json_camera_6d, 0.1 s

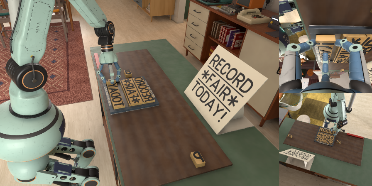R -144 -65 1056, 8 95 31, 97 0 -25, 48, tips 0 -35 147, 29 19 147, -23 13 145. Base. Camera 1435, 0 -80 -60
{"arm": {"position": [-0.144, -0.065, 1.056], "rotation": [0.240, -0.321, 0.916, 0.967, -0.003, -0.255], "gripper": 0.048, "thumb": [0.000, -0.035, 0.147], "index": [0.029, 0.019, 0.147], "middle": [-0.023, 0.013, 0.145]}, "base": [0.000, 0.000, 0.000]}

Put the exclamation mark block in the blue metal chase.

{"arm": {"position": [-0.144, -0.061, 1.060], "rotation": [0.242, -0.318, 0.917, 0.967, -0.002, -0.256], "gripper": 0.033, "thumb": [0.000, -0.028, 0.145], "index": [0.023, 0.009, 0.145], "middle": [-0.022, 0.013, 0.145]}, "base": [0.000, 0.000, 0.000]}
